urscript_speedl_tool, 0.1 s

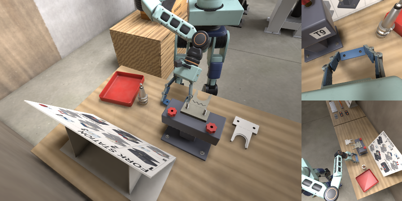R 63 548 445, -42 76 -51, -78 -1 63, 89. Camera 579, -5 76 65, 100 7 0

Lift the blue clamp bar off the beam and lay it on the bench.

speedl(in_tool([-0.020, -0.003, 0.023, 0.00, 0.00, 0.00]), a=5)
rq_move(110)
